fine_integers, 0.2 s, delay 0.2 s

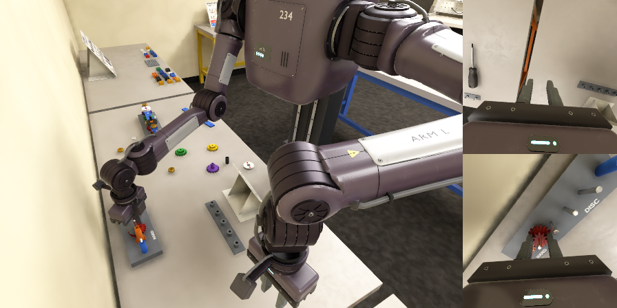R 555 -100 47, 0 0 -100, -79 -61 1, 29. L 429 344 211, 0 0 -100, 0 -100 0, 28. Base. Camera 630 475 699, -49 -63 -60, -79 61 0
55510,-9987,4654,28153,-13844,-41,2872,42946,34392,21088,31397,-44,53,2785,0,0,0

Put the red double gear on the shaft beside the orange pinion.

55497,-10047,4152,28162,-13851,-11,0,42967,34378,21079,31409,-46,49,2785,-2,-7,2
